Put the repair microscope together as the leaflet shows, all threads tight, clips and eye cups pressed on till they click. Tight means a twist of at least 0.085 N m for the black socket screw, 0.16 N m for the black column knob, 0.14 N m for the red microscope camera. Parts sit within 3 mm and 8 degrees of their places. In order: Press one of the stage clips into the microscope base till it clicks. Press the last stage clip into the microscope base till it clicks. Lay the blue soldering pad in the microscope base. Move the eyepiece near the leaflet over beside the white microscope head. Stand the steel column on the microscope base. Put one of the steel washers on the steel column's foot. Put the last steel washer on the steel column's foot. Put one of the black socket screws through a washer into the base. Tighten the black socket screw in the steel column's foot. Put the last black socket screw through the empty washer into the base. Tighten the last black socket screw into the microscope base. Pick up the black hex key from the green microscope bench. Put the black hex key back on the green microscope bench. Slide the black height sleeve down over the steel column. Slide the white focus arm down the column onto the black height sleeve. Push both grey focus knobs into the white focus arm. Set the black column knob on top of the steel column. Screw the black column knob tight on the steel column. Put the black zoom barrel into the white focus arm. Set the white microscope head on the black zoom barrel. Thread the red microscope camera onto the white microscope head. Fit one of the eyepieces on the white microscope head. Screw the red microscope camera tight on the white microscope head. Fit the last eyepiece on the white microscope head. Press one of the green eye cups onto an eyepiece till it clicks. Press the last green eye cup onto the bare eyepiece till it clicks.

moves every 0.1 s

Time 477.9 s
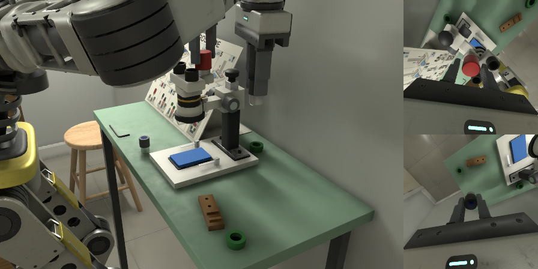C526 R522553394500600500476500597027e483518337 L499556453501600500444501417048e455509510

L499500500500472500500
L499500500499458500500
L500500500499450500500e498492500
L501500500500447500500
L500500500500446500500
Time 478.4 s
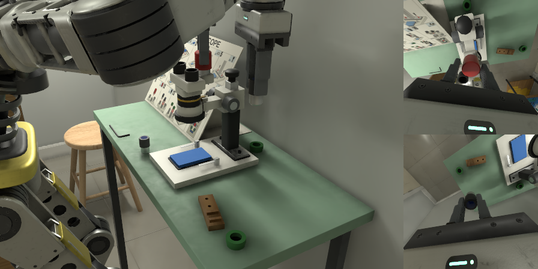C526 R522553394500600500476500597027e483517337 L499556453501600500518500402048e454505509

L500500500499446500500
L500500500499447500500
L500500500500447500500
L500500500500446500500
L500500500499446500500e496489498
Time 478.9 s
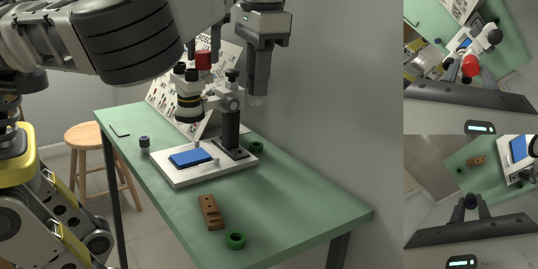C526 R522553394500600500477500597027e483517337 L499556453501600500593500463048e453502509

L500500500499447500500
L500499500500447500500
L500500500500446500500
L500500500499446500500
L499500500499447500500
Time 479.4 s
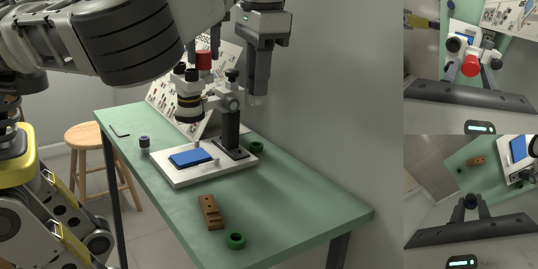C526 R522553394500600500477500597027e483518337 L499556453500600500581500559048e451497507

L500499500500447500500
L500500500500446500500
L500500499500446500500e495487494
L500500500499447500500e495486493
L500500500499447499500
